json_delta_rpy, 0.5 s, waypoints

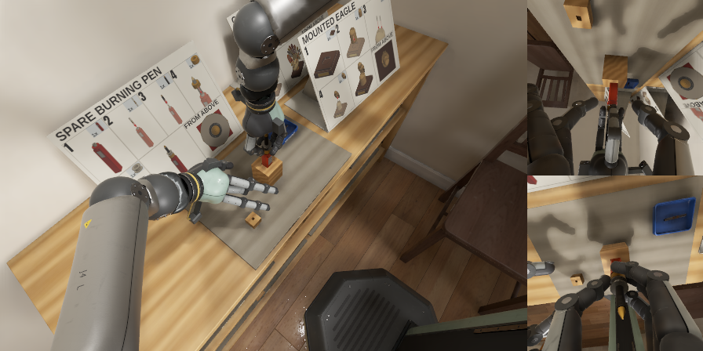R 562 -21 155, 0 -2 -100, -7 -100 2, 18, tips 0 -14 143, 23 3 142, 0 22 148, -23 4 142. L 562 74 152, 1 -76 -65, 100 2 0, 49, tips 0 34 145, 23 -102 129, 0 -33 147, -23 -103 129. Base. Camera 266 284 717, 37 -37 -85, -75 -66 -5

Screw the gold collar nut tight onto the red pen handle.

{"right": {"position": {"x": -0.9, "y": -1.2, "z": 0.2}, "rotation": {"roll": 0.8, "pitch": -0.7, "yaw": -60.1}, "grip": 0.03, "thumb": {"thumb_x": 0.0, "thumb_y": 11.5, "thumb_z": -4.6}, "index": {"index_x": 0.0, "index_y": 3.7, "index_z": 1.9}, "middle": {"middle_x": 0.0, "middle_y": -19.2, "middle_z": -7.0}, "ring": {"ring_x": 0.0, "ring_y": 2.8, "ring_z": 1.1}}, "left": {"position": {"x": -0.4, "y": -0.2, "z": 0.7}, "grip": 0.40, "thumb": {"thumb_x": 0.0, "thumb_y": 0.3, "thumb_z": 0.0}, "index": {"index_x": 0.0, "index_y": 0.1, "index_z": 0.1}, "middle": {"middle_x": 0.0, "middle_y": -0.3, "middle_z": 0.0}, "ring": {"ring_x": 0.0, "ring_y": 0.2, "ring_z": 0.7}}, "base": {"forward": 0.7, "left": 0.3, "turn_left": 0.0}}
